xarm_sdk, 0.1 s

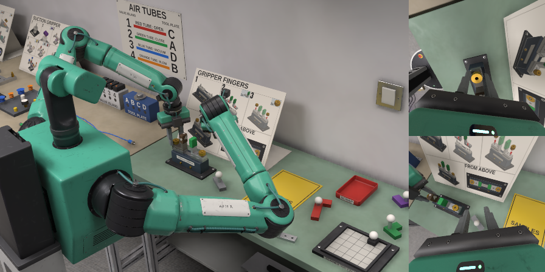R 595 -10 190, 48 39 -79, 62 -78 0, 34. L 562 225 88, 0 0 -100, 95 -30 0, 30. Base. Camera -463 -1254 1128, 54 68 -50, 76 -64 -6
right.set_servo_cartesian([594.5, -10.3, 189.8, -179.9, -38.0, 38.5])
right.set_gripper_position(265)
left.set_servo_cartesian([561.7, 224.6, 88.1, 179.8, 0.0, 72.5])
left.set_gripper_position(233)
base.move(0.0, 0.0, 0.0)

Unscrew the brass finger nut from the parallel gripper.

right.set_servo_cartesian([594.5, -10.2, 190.2, -179.9, -38.0, 38.5])
left.set_servo_cartesian([562.1, 225.2, 87.5, 179.8, 0.1, 44.9])
